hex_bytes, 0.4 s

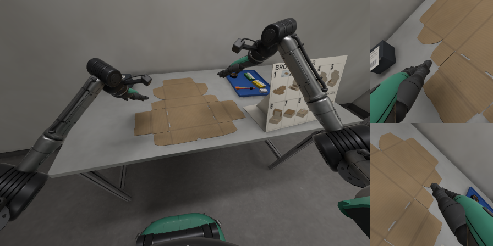R 211 289 460, 4 99 -14, -28 15 95, 26, tips 56 104 75, 26 140 101, 5 149 108, -18 145 98, -39 121 88. L -199 373 380, 1 98 -20, 7 -20 -98, 28, tips 56 -104 74, 26 -140 101, 5 -153 102, -18 -145 97, -39 -120 89. Base. Head -8 40. Camera 1271, 1 75 66, 100 -2 0

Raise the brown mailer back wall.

61F9A9B588D07DF70DB8B80080080080080080080080080080080080080080080090E69D8E97727F7825B43800800800800800800800800800800800800800800800800800800800800
